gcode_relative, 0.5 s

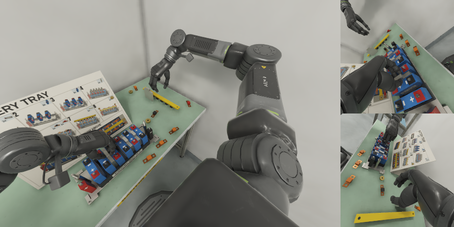R 474 -360 181, 0 1 -100, 20 98 1, 34, tips 15 23 125, 23 71 126, 7 72 126, -10 40 66, -21 39 59. L 366 -10 96, 3 0 -100, -12 99 0, 10, tips 15 -33 124, 24 -58 125, 5 -58 125, -10 -43 56, -22 -41 51. Base. Head -42 45. Camera 84 -56 531, 48 -47 -74, -67 -74 4

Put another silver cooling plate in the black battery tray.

T1 G91 G1 X0.5 Y-1.1 Z0.7
T2 G91 G1 X1.5 Y3.0 Z21.8 A0.0 B0.0 C-0.2 S22.3
T2 M100 (thumb) 0.1 6.1 0.2
T2 M100 (index) 0.1 -7.4 -0.1
T2 M100 (middle) 0.0 -5.5 0.2
T2 M100 (ring) 0.1 1.9 4.3
T2 M100 (little) 0.3 1.3 3.2
